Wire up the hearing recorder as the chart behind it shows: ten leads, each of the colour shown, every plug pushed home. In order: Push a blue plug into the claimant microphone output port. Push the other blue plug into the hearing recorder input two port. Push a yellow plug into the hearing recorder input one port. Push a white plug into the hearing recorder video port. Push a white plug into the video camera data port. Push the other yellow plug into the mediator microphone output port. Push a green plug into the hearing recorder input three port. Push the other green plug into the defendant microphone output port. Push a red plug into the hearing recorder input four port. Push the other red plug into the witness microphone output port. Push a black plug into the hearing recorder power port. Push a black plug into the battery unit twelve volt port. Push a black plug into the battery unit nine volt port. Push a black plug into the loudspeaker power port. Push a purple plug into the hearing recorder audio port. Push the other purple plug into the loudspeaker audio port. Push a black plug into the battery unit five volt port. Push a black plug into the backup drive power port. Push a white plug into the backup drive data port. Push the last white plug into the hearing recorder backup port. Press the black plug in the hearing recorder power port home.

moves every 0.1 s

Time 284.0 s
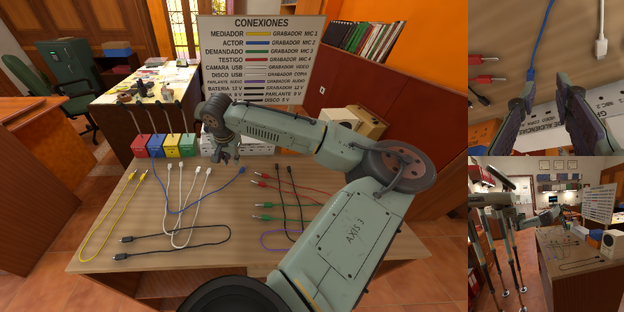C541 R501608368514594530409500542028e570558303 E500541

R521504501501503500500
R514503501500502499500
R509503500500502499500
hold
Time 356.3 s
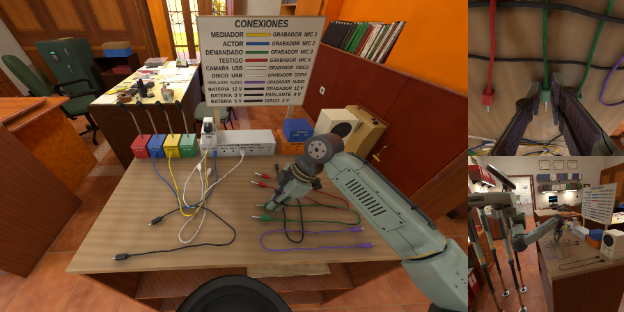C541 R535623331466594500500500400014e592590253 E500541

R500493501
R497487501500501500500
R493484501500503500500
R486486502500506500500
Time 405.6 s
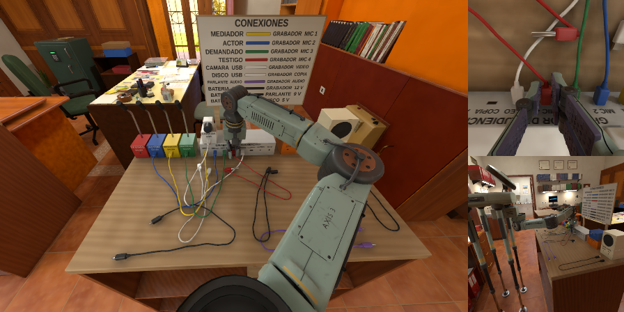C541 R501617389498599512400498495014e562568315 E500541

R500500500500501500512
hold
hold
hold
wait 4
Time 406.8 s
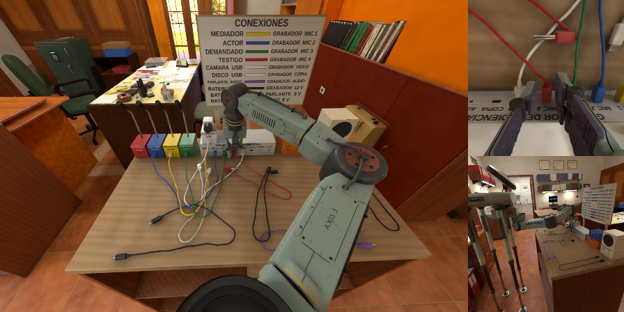C541 R501613387498599512400498496026e563567314 E500541

R500475491500499500500
R501473489500497500500e503485493
R503481486500493499500
R505491485499489499500
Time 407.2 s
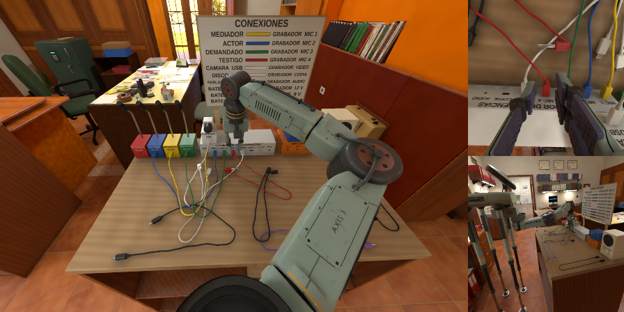C541 R502604383498599512401499489026e564562311 E500541

R505499486499486499500
R506502486499485499500
R505503486499485499500
R505503487498486500500
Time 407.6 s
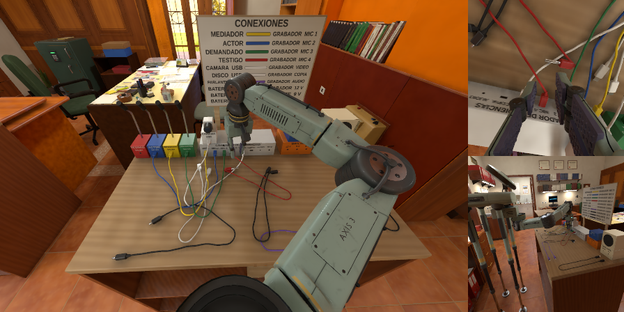C541 R504605377497599510405500468026e568564308 E500541

R505503487498486499500e507503492
R506503487499486499500
R506503486499485499500
R505503486498485499500
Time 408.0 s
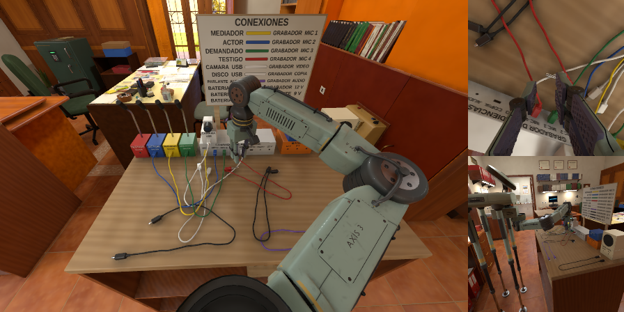C541 R507605371496600508414501449026e571565304 E500541

R505503487498486499500
R505504487499486499500e507503492
R506504487499486500500
R506503487499486500500
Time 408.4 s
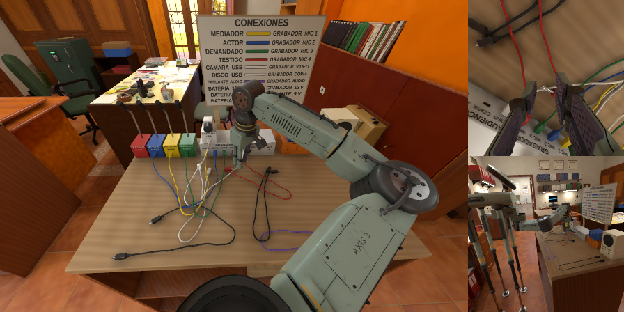C541 R509607366495600506426500433026e574567301 E500541

R505503487499486499500
R504503487499487499500
R503502490499489499500
R503502492499492500500e503499495
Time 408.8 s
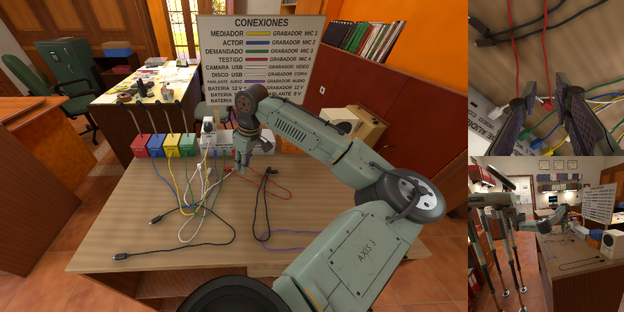C541 R511608361496600504439501421026e577570298 E500541

R502501495499494500500
R502500496e502491495
R500500498500498500500
hold
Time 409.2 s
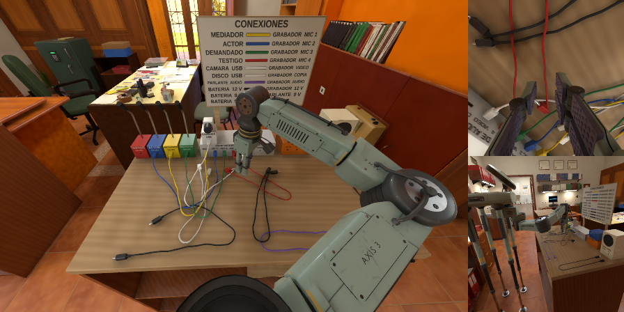C541 R511609359496600503443500418026e577568296 E500541

hold
hold
R501501500
R501503501
R501507501500499500500
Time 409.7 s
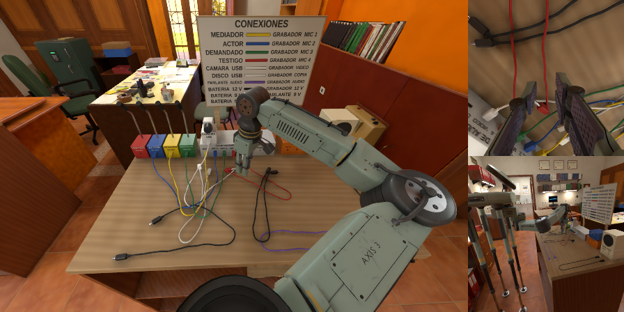C541 R511610360496600503443500418026e578568296 E500541

R500510501500498500500
R500515500499497500500
R501518501500497500500
R502519501500497500500
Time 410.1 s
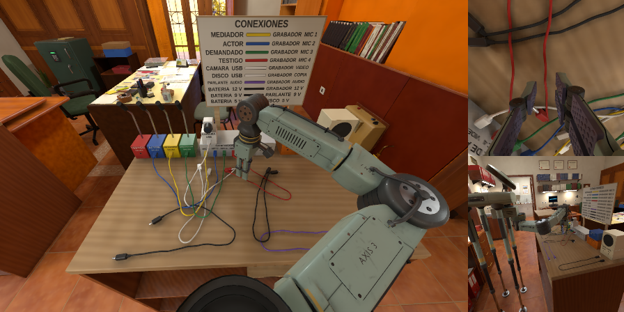C541 R512615360496600503446500416026e578572297 E500541

R502518500500498500500
R501515500e501504499
R500513500
R500509500
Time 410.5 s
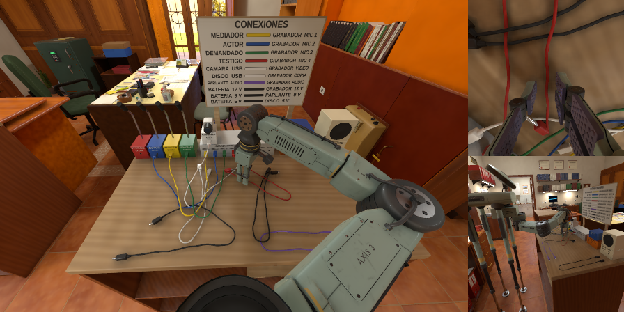C541 R512622360496600502448500415026e579575296 E500541

R500506500
hold
hold
hold
R500500500500500500474
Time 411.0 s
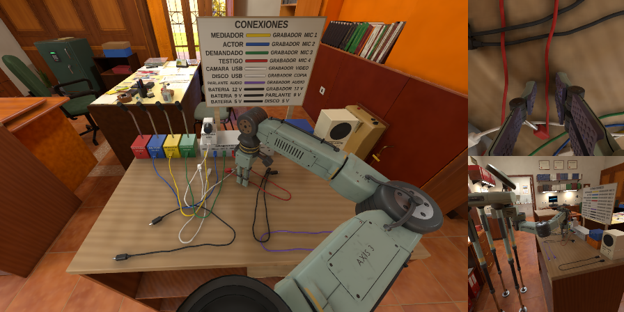C541 R512624360495600502448500415026e579576296 E500541

hold
hold
hold
hold
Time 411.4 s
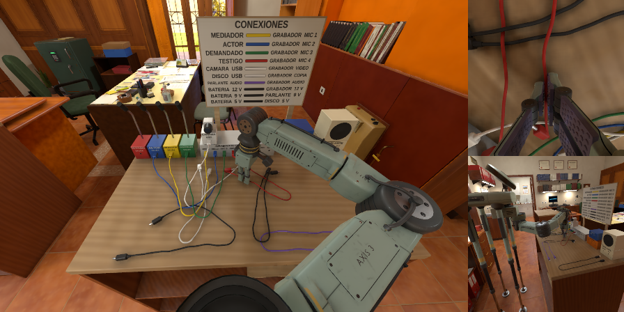C541 R512624360495600502448500415003e579576296 E500541

hold
hold
hold
R501498500
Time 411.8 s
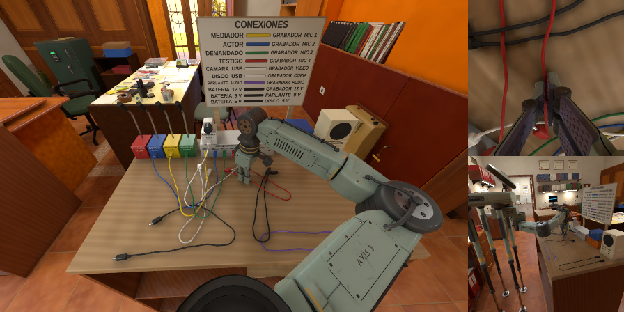C541 R512624360495600502448500415002e579576296 E500541

R501495500
R501491499
R502489498
R502486496500502500500
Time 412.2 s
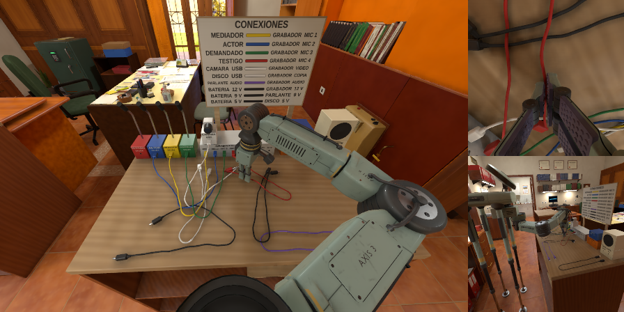C541 R513620359496600503447500415002e579575296 E500541

R502485493500505500500
R501490489500508500500
R500496487500511500500
R499500487499512500500e504494491
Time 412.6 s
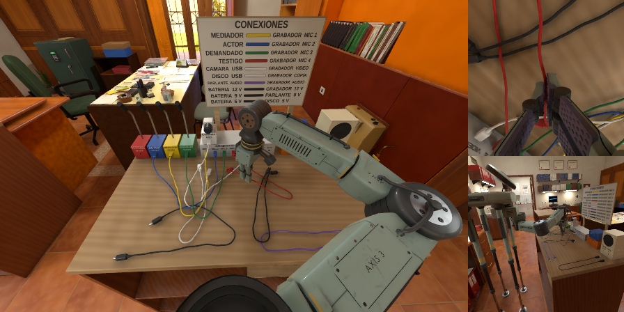C541 R513617355496600504437500422002e580573293 E500541

R499501487499513500500
R498501487500513500500
R498501487500513500500
R498502487500512500500
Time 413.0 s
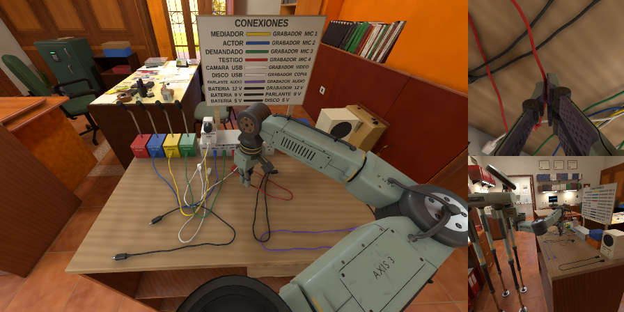C541 R512616349497600504424500435002e582570289 E500541

R498502486500512500500
R498502486500513500500
R499502486499512500500
R498503486499511500500
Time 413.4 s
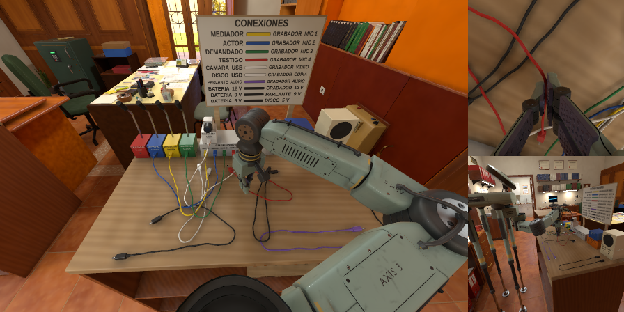C541 R512617344498600504413500450002e583569286 E500541

R497503486499511500500e502494493
R496504486500511500500
R495505486500510500500
R495506485500510500500
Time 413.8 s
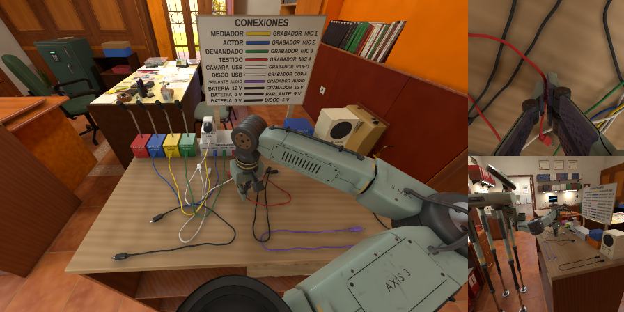C541 R510619338499600505407500464002e584567283 E500541

R495506485499510500500
R495505485500510500500
R496505486500509500500
R497505487500508501500
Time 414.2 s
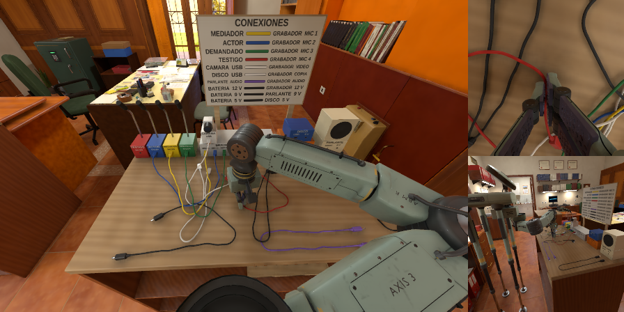C541 R508621332499600505403501477002e585567281 E500541

R497504489499506501500
R498503492499504500500
R499502495500503500500
hold
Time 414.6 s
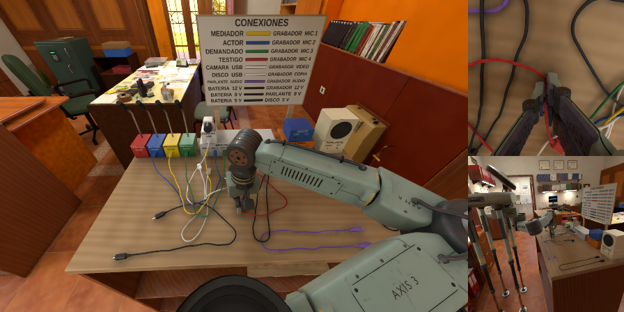C541 R507622329499600505401500483002e585567280 E500541

hold
hold
hold
R501498499
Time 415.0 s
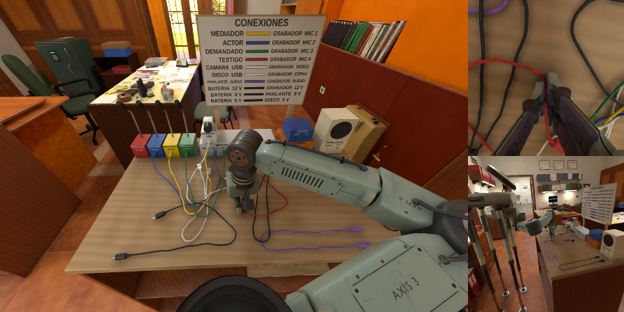C541 R507622329499600505401500483002e586567280 E500541

R501496499500500499500
R501492498499500499500
R501488498
R501484498499500500500e499489498
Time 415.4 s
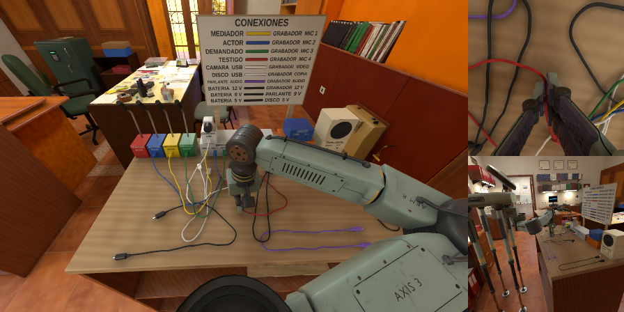C541 R508618328500600504401500483002e585566280 E500541

R501481499499501500500
R501480498498501500500
R501481497498500500500
R501481495497500499500
